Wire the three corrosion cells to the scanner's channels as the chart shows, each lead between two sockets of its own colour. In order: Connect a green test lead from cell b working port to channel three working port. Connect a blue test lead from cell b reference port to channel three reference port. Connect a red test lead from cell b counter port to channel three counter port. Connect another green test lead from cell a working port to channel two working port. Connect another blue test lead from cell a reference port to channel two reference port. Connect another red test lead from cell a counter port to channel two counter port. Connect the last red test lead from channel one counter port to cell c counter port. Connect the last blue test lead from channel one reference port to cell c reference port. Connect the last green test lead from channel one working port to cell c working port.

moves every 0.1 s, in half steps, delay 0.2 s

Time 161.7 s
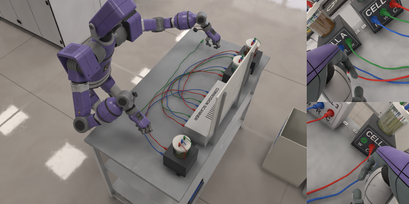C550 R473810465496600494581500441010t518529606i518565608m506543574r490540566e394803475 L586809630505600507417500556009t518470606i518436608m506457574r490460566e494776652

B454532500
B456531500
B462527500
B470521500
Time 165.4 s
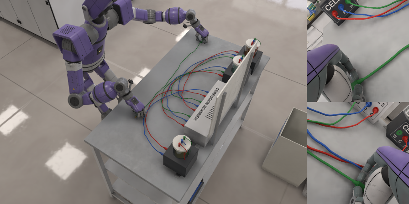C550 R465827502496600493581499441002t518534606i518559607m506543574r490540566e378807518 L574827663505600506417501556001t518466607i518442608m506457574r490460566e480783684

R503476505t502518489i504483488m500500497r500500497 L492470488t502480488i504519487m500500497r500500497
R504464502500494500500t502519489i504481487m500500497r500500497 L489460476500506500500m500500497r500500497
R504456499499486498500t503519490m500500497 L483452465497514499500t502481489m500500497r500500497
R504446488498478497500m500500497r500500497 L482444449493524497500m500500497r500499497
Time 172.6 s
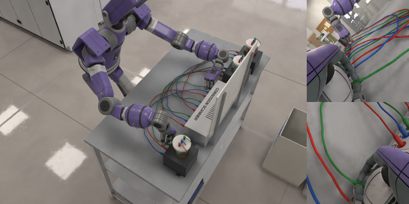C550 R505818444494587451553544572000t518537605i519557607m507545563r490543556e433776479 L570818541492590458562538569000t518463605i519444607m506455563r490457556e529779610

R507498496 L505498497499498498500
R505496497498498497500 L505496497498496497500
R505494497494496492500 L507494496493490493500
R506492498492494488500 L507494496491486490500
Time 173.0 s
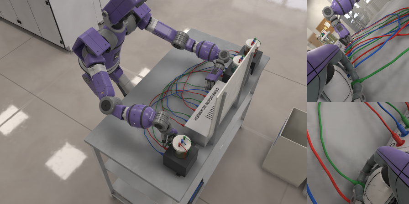C550 R506818444494587451553544572000t518537605i519557607m507545563r490543556e434775479 L571818540492590458562537569000t518463605i519444607m506455563r490457556e530777608

R509488499492494488500 L506492498491484490500
R509488499493494490500 L508488497491484490500
R511488498492496488500 L508490497491484490500
R511490498492496488500 L508492497491486490500
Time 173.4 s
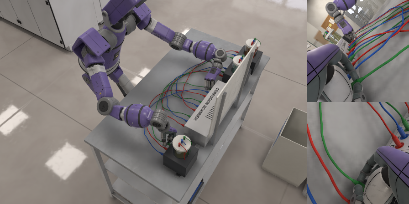C550 R507817444501585447553544572000t518537605i519557607m507545563r490543556e431777479 L572817539501589453559537572000t519463605i519444607m506455563r490457556e527784614

R506492498
R502492499499498496500 L506494501498496497500
R503494498
hold
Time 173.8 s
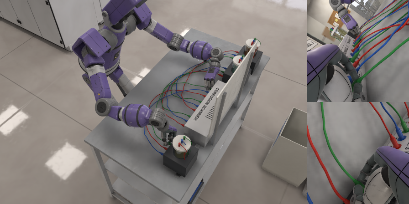C550 R508816444508582443553545572000t518537606i518557608m507545563r490543556e428778478 L573816538511586450555537575000t519464606i519444607m506455563r490457556e524789619

hold
R504496499491496487500 L506496501491494490500
R504496499483492475500 L504496499485492478500
R504496499481490472500 L506496501483490475500
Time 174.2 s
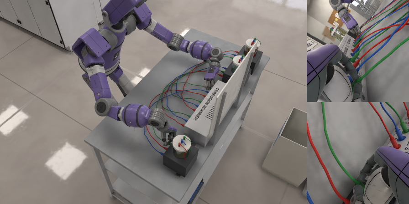C550 R508816443508582444553544572000t518537606i518557608m507545563r490543556e428778478 L573816538511586450555537575000t519464606i519443607m506455563r490457556e524789619

R503494498483488475500 L506496501483488478500
R505494497485488478500 L507496500484488480500
R504496495488490482500 L507496500485490481500
R507496493493496490500 L511498498494496492500
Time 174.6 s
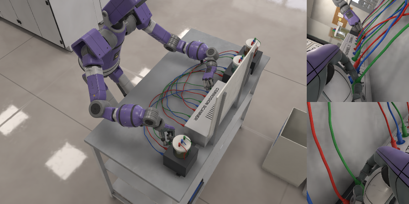C550 R509816444525573436555543571000t518536606i519557608m507545563r490543556e419782479 L573816538526577442555537575000t519464606i519443607m506455563r490457556e518795624

R512496489500502500500 L514498495501500502500
R515496487 L517498493
R517496486500502500500 L520500491
R517496486500502500500 L520500491500498500500
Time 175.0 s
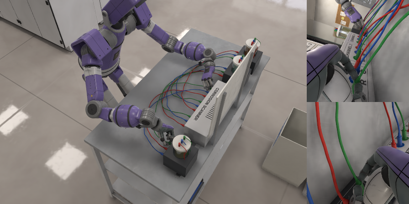C550 R509816443532568434555543572000t518536606i519557607m507545563r490543556e416783479 L574815538533573440556537574000t519464606i519443607m506455563r490457556e516797625

R515496487t502518492i505480483 L517498493
R514496488 L519498492500498500500
R515496487 L520498491
R515496487 Lt501479487i504519487
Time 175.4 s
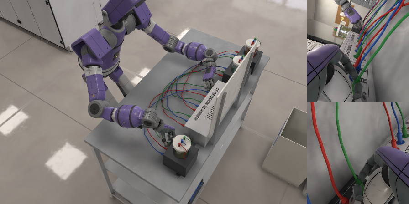C550 R511816442530569435555543572000t519536605i519557607m507545563r490543556e419783479 L575816537532574440556537574000t519464606i519444607m506455563r490457556e517796623

R515496487t501520487i504481488
hold
hold
R505492497t500516490i502488493 L508498497t500485492i503515491
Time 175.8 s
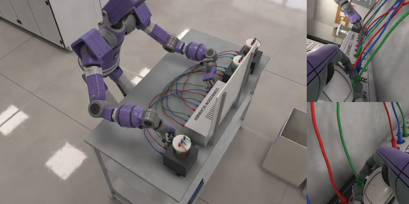C550 R511816442530569434555544571000t520537606i519555605m507545563r490543555e419783479 L575816536531574440556537574000t521464604i519443607m506455563r490457556e518796623

R498492501t500505497i501495498 L499496503t500495497i501506497
R498490504t500499500i500499500 L498496504t500501500i500500499
R496488505t500498500i500501499 L496492505t500501500i500499499
R492480506t500498501i500501499 L493482507t500502500i500498500
